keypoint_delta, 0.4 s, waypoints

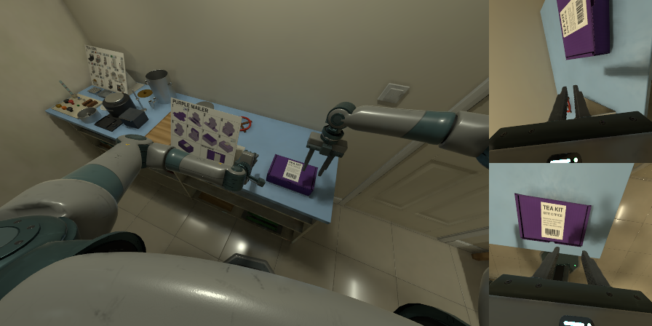R 292 588 387, -7 98 -16, 92 0 -40, 56. L 50 618 476, 33 56 76, -22 83 -51, 15. Base. Head 12 54. Camera 770, 0 81 59, 100 0 0

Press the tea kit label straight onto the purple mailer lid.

done
